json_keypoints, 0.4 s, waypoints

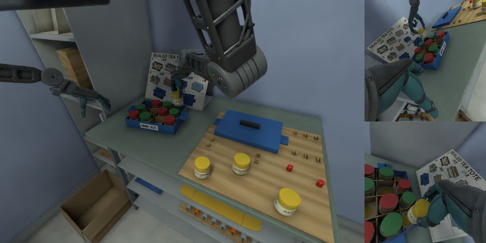R 512 -107 142, -1 0 -100, 75 67 -1, 47, tips 15 14 124, 24 77 126, 6 76 125, -10 43 56. L 303 246 114, 0 0 -100, -71 71 0, 96, tips 15 12 123, 21 -106 124, 4 -106 125, -13 -107 122. Base. Camera -242 -350 532, 77 23 -59, 26 -97 -5
{"right": {"points": [512.8, -107.5, 261.5, 486.9, -129.8, 141.7, 537.1, -85.0, 141.4], "thumb": [15.1, 13.9, 124.4], "index": [23.7, 76.5, 125.6], "middle": [6.1, 75.7, 125.2], "ring": [-10.0, 42.6, 55.9]}, "left": {"points": [303.1, 245.7, 233.9, 262.1, 287.0, 114.0, 344.3, 205.1, 113.8], "thumb": [15.1, 12.0, 123.1], "index": [21.1, -105.7, 124.2], "middle": [4.0, -106.2, 125.3], "ring": [-12.5, -106.9, 121.5]}, "base": [0.0, 0.0, 0.000]}

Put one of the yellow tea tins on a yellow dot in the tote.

{"right": {"points": [512.1, -107.7, 255.8, 491.9, -125.2, 135.9, 531.2, -90.2, 135.7], "thumb": [15.1, 29.9, 122.4], "index": [22.7, 68.0, 124.5], "middle": [6.1, 68.2, 123.3], "ring": [-10.0, 43.5, 55.9]}, "left": {"points": [302.9, 245.8, 233.8, 261.8, 287.0, 113.9, 343.9, 205.1, 113.7]}}
